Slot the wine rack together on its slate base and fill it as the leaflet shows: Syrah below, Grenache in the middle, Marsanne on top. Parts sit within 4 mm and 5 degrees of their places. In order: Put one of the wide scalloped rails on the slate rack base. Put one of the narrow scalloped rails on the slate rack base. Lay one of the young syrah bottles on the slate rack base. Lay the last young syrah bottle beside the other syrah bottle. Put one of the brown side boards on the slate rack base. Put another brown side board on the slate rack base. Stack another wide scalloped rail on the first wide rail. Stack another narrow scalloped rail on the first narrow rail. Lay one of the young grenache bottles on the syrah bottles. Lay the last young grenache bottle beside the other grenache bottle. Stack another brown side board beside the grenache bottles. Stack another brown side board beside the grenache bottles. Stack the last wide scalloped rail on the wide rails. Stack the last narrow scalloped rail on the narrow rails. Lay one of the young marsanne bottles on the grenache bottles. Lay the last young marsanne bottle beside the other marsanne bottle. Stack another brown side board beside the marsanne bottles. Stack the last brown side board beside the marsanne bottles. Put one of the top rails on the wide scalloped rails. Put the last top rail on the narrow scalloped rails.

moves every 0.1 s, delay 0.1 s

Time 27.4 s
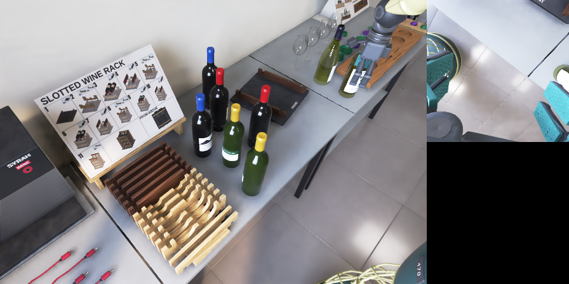C551 R630655452500600500543500591112e650517365

hold
R500498500
R500494499e500494500
R500488499e500488500
R500483499e500483501
R500479499e500480499
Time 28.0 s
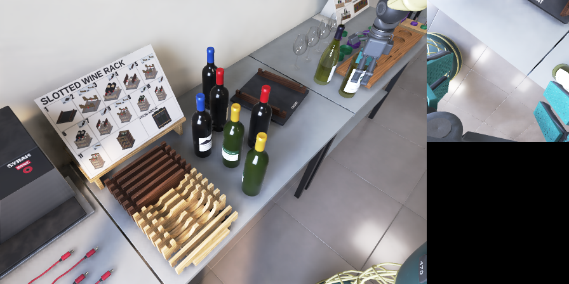C551 R630650452500600500542500591112e650512364

R500474500e501478497
R500475500e501479498
R500478499e500480499
R500480499e500480500
R499480500e500480500
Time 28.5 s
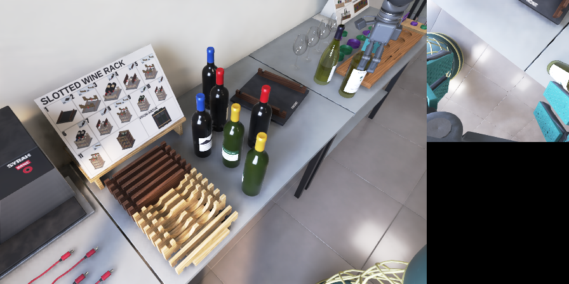C551 R630638452500600500542500591112e651500363

R500481500e499481501
R500481499e500481500
R500481499e500480500
R500480499e500480500
R500479500e500480500
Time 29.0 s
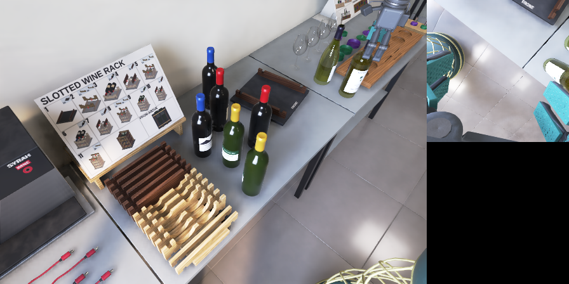C551 R630627452500600500543500591112e650490363

R500479500e500480500
R500480499e500480501
R499480499e500480501
R499481499e500480501
R500480500e500480500
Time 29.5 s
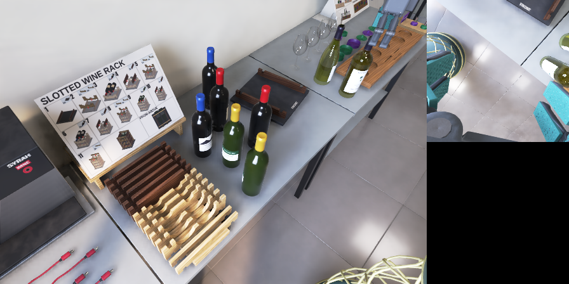C551 R629616452500600500542500591112e651478364

R500480500e500480500
R500482499e499480501
R500487499e498482504
R500493500e499490503
hold
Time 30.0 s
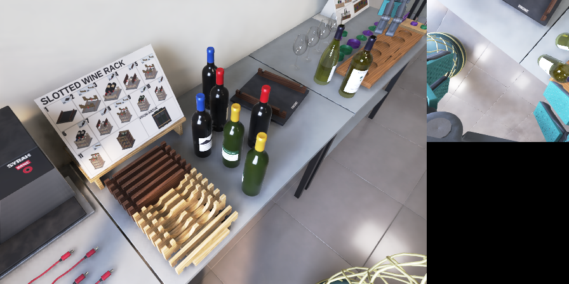C551 R630608452500600500542500591112e650469365

hold
hold
hold
hold
B503500496
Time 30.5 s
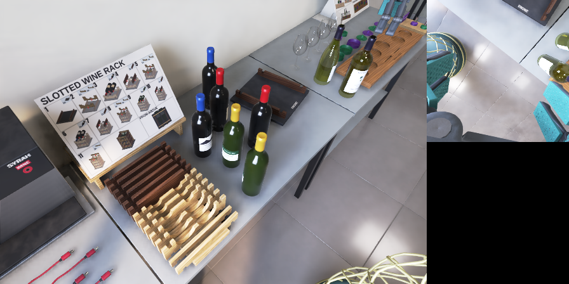C551 R630608452500600500542500591112e650469365

B513500483
B526499466
R499501502 B537498451
B545498442
B548497439
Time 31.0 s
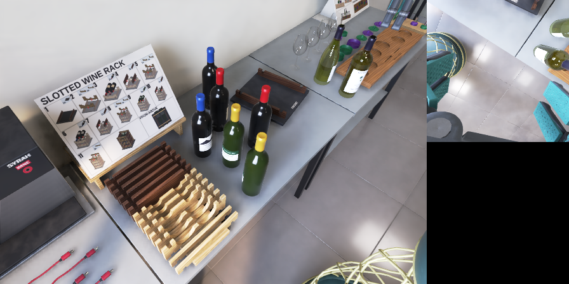C551 R642608462500600500555500584112e650469373

B547497439
R501499498 B541498449
B531499462
B518499477
R500498498
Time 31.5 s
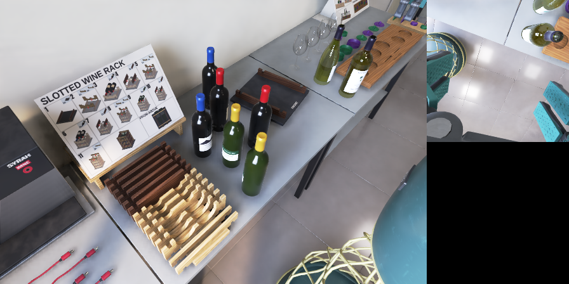C551 R659608473500600500569500573112e651469383

R499498497
R499498497
hold
hold
hold
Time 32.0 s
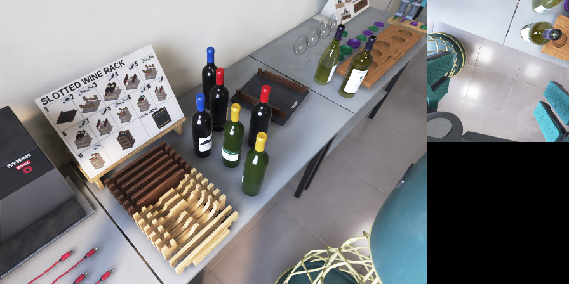C551 R658608473500600500569500573112e651469383

hold
hold
hold
hold
R490502492e479500495
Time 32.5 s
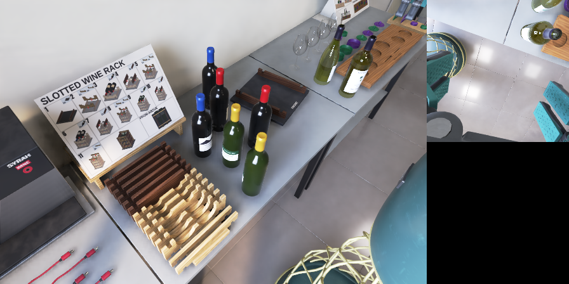C551 R658608473500600500569500573112e651469383

R478503483500499499476e456501489
R467504476500498498500e440504482
R461506470500497497460e432508477
R460507469499495496472e440509473
R461508469499494495471
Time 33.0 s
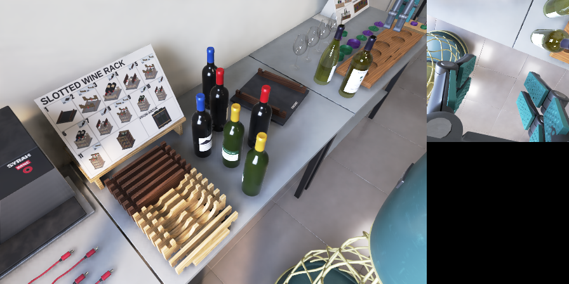C551 R641611459505600500565497576064e620472372

R461509469499492493500
R462508469499491493500
R475504480499495496500e490501483
Re517492500
R502500501e531488509
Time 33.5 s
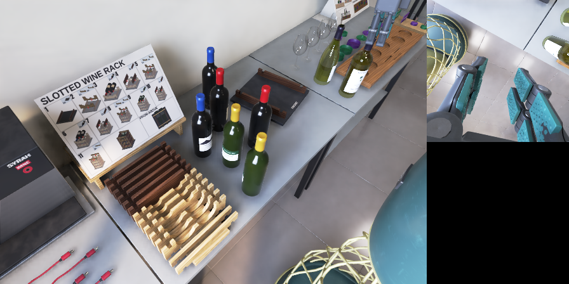C551 R626614447515599500556491582040e609474361

Re533489510
R499500500500499500476e529491508
R483502487500496497500e506498495
R468505474499493494500e482504481
R460508468499490493500e471507473
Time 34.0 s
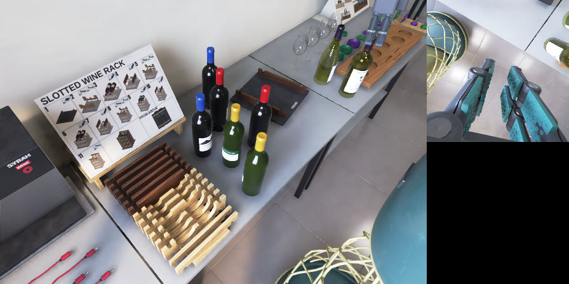C551 R620616442519598500551490586016e615471359

R458509467499490493500e469509471
R459509468499490493500e480506477
R459510468499489493500e495501488
R459510468499489494500e503498498
R459510468499489495500e505498505
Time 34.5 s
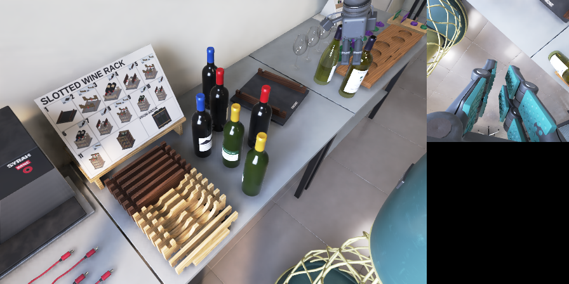C551 R597621424532595505530485594016e606474349

R458510468499489495500e504499511
R458511468499489496500e502500516
R458511469499489496500e501502522
R459511469498489496500e498504528
R459512470498488497500e495506532
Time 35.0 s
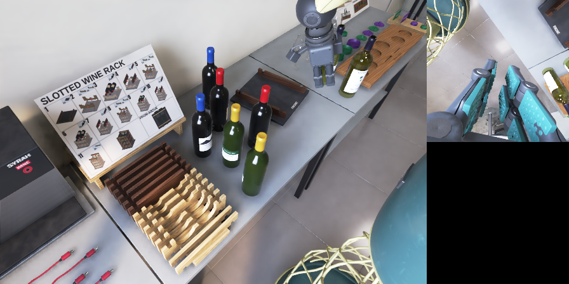C551 R574627407540591512507483598016e605475356

R459513470498488497500e492509535
R459513469498488498500e486512530
R459513468498488499500e481514523
R459514468498488499500e477516518
R459515469498488500500e476519518
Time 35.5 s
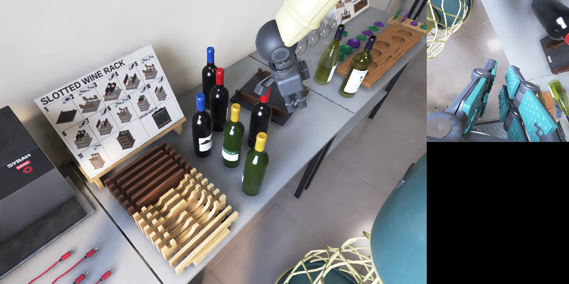C551 R552634389540589520483486598016e595482369

R459515470498488500500e474519510
R459516470497487501500e473520507
R460517470496487502500e474522514
R460519470496488503500e474522510
R461520471496489503500e473522500
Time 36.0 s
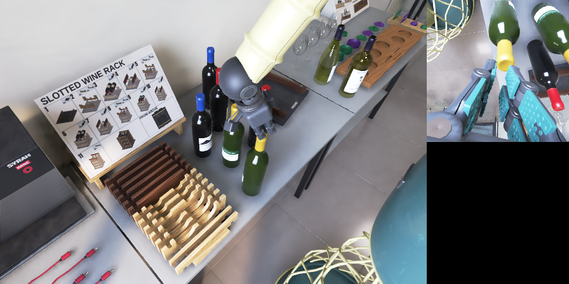C551 R529643372534591524461490591016e580494374

R461521470495489504500e474524504
R461523470495489505500e476528516
R462526471494489506500e475530514
R463530474493490506500e475534519
R464531474493491507500e476536519
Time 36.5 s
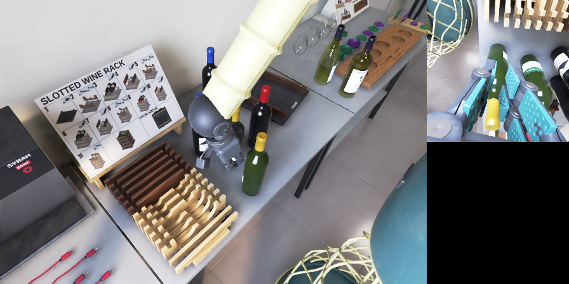C551 R508657356522595521444495582016e565510380

R466534475492492507500e477537517
R468536475492492508500e478541521
R472540478492493508500e479541517
R475543481491494508500e481538510
R479546484492495507500e482545516
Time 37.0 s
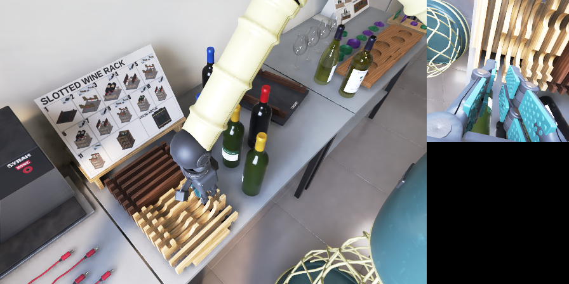C551 R493675344509599510434498575016e555528387

R483548487493497506500e484548519
R488549493495498505500e486545514
R494547496497499504500e489545515
R498540497e492542515
R500532500499500501500e495536513
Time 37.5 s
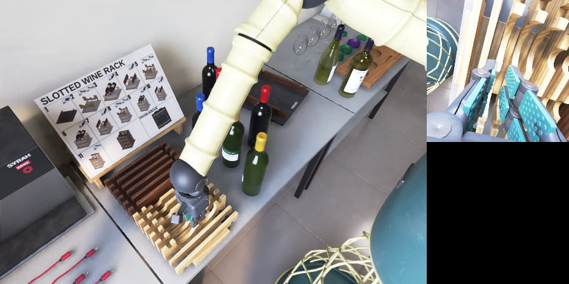C551 R486702338501600500431500572016e545558397

R501519501e498522509
R501507500500500501500e500507503
hold
hold
R501506501
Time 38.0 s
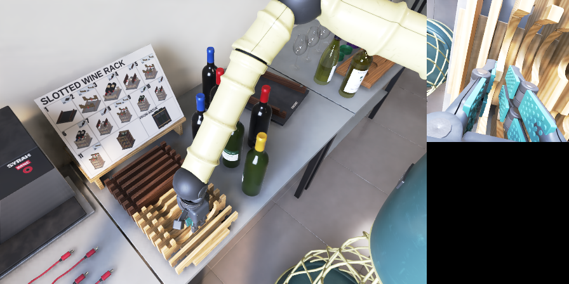C551 R486707338500600500430500572016e545564399

R501513501
R501519500e496514499
R500521500e497522504
R500518500e499522507
R501512500e501517508
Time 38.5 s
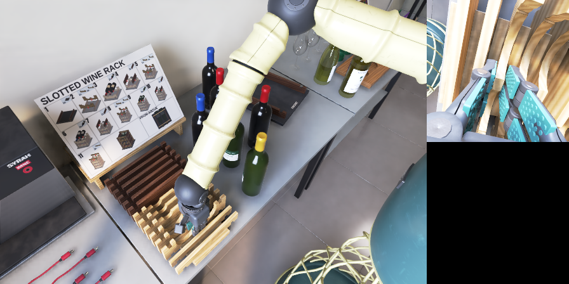C551 R486717339500600500430500572016e543573400

R501505500e501509505
hold
hold
R500500500500500500484
hold
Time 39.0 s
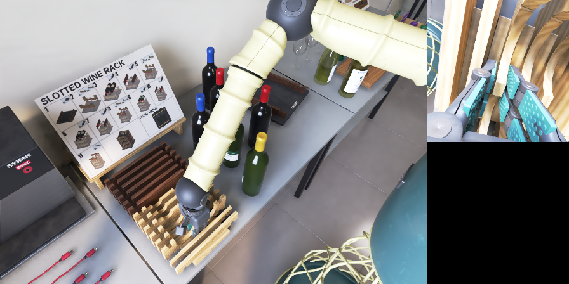C551 R486718339500600500430500572016e544575401

hold
hold
hold
hold
R500489500
R500476500
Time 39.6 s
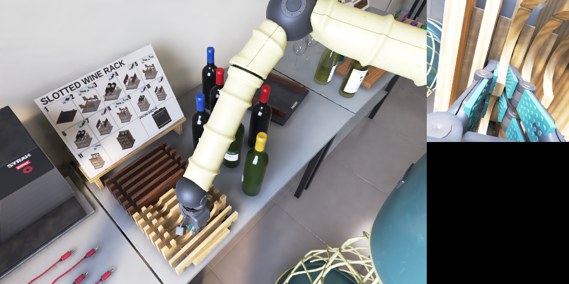C551 R486718339500600500430500572012e544575401

R500465500e508476506
R501458500e511473509
R502451502e514467510
R503447504e517465512
R505446508e520467515
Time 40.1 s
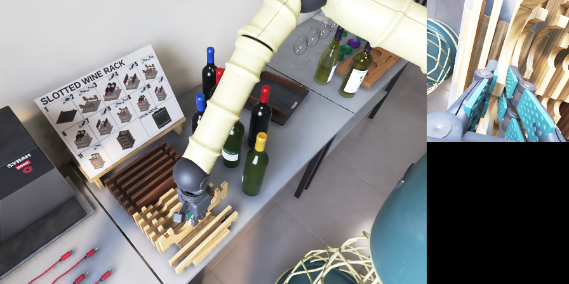C551 R487692340499600500430500572012e551556406

R507447512e523466516
R510449517e527467519
R512451521e529470521
R513454526e532473523
R514457530e534476525
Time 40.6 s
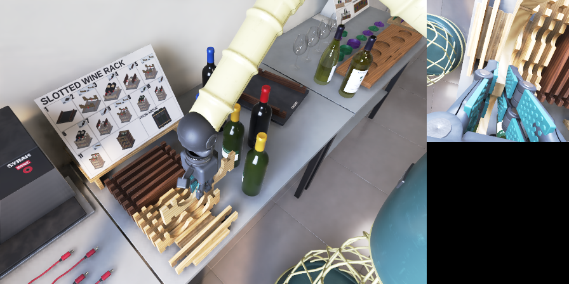C551 R493664350499600500430499572012e566538417

R516462535500499499500e537479526
R517465538e539482527
R519469541500499499500e540486528
R519473544500498500500e541489528
R519478546e541493527
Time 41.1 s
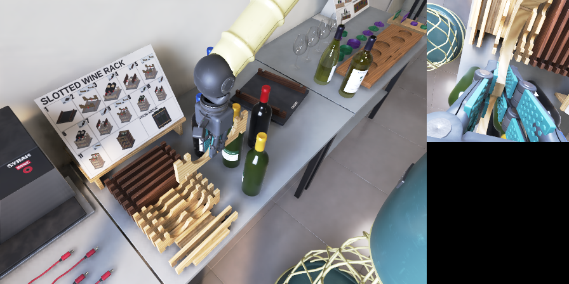C551 R502646371499600500429500570012e588529432

R519480548500498499500e541495526
R519484550e541498525
R519488550501498499500e539501523
R519492551e538504522
R518494551500499500500e537505520
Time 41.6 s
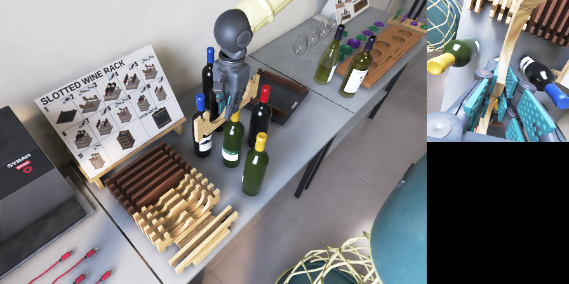C551 R513638399500600500426500568012e611529446

R518497551500498500500e536507519
R518500551e534509518
R517503551501498500500e532512517
R516505551e529513515
R516508551500499500500e527513513
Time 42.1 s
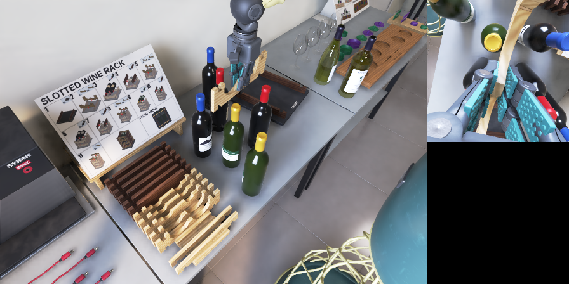C551 R522638427499600500424500565012e630535456

R515509551500498500500e524514512
R515511550e522515511
R515513549501498500500e520515510
R514515548e518516510
R514516548501499500500e516516509
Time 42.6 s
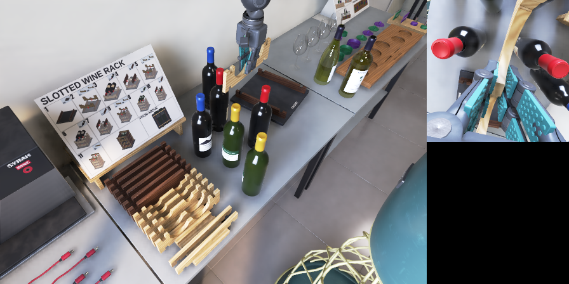C551 R531645456499600499422500562012e643543463

R514518548501498500500e513519509
R513520548501498500500e511519508
R513522548501498500500e509518507
R513524547e507519507
R512525546501499500500e505520507
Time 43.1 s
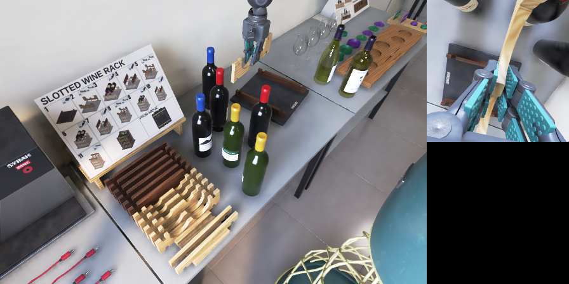C551 R538657483500600499420500560012e649554467

R512526545
R511529543
R510531541
R509534538e497525505
R509537535e494527505
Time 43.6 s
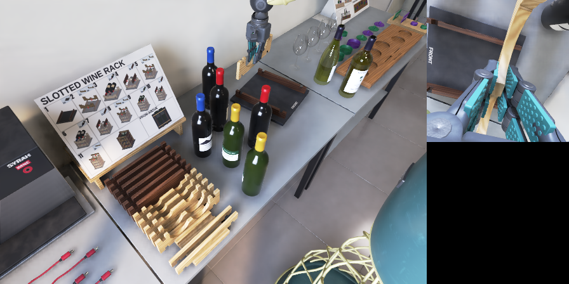C551 R544674507500600499419500559012e648566471

R508541532e491527504
R506543528e488530504
R504544520
R502542513501499501500
R500534507
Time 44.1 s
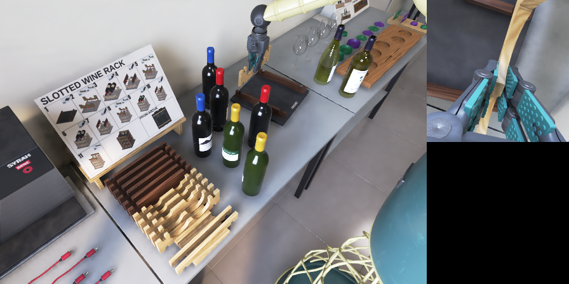C551 R548698521500600499419500559012e641582472

R499525501
R499513498
hold
hold
hold
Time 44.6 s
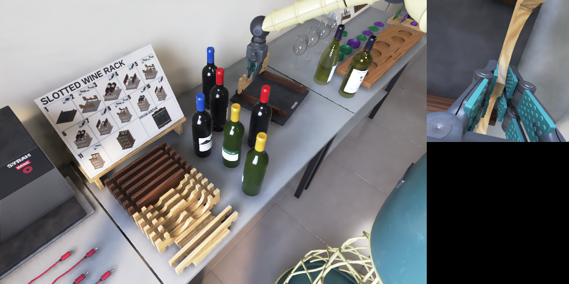C551 R548705522499600500419499559012e639586472

hold
hold
R499499499
hold
R499499499
R499499499
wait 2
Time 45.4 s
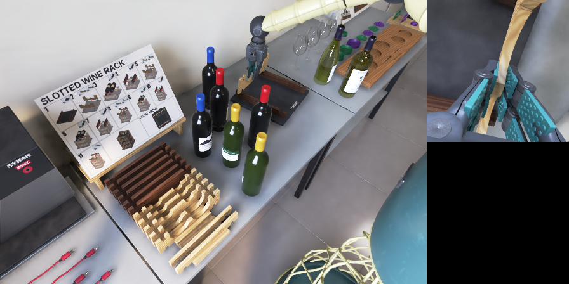C551 R548705521499600500419500559012e639586472

R500500499
R500502499500501499500
R500505499
R500505499e501505500
R500505499
R500504500
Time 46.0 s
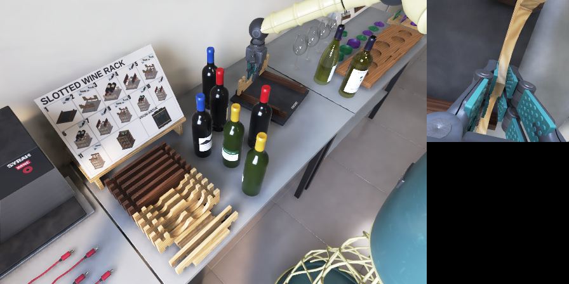C551 R548708521500600500419500559012e638588472

R500504500
R500505499
R500505499
R500504499
R500504499
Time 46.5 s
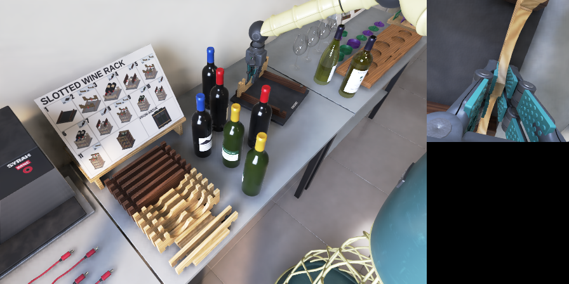C551 R548711521500600500419500559012e637589472

R500505499
R500505499
R500505499
R500504499
R499504499
